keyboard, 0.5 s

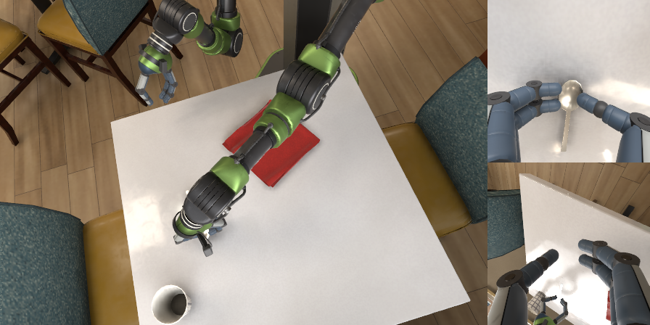R -327 783 538, -23 89 -41, 70 44 56, 26, tips 0 -23 146, 12 21 147, -12 21 147. L -192 866 174, 2 100 1, -91 2 -42, 18, tips 0 18 128, 12 -17 130, -12 -17 130. Camera 879, -9 92 39, 99 10 0

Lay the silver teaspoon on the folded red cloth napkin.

L> d12 r3 w11 x15
